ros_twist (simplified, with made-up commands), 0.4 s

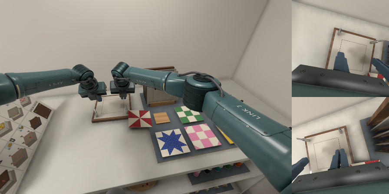R 670 -9 78, 43 3 -90, -5 -100 -6, 4. L 672 114 79, 42 -7 -91, -5 -100 5, 0. Base. Head -12 38. Camera 114 -17 497, 77 -16 -61, -20 -98 0

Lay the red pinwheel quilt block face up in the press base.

right_twist: {linear: {x: -0.059, y: -0.043, z: 0.064}, angular: {x: -0.03, y: 0.11, z: -0.02}}
right_gripper: {position: 0.030}
left_twist: {linear: {x: -0.050, y: -0.045, z: 0.062}, angular: {x: 0.00, y: 0.00, z: -0.01}}
left_gripper: {position: 0.000}
cmd_vel: {linear: {x: 0.000, y: 0.000}, angular: {z: 0.000}}
head: {pan: 0.00, tilt: 0.00}
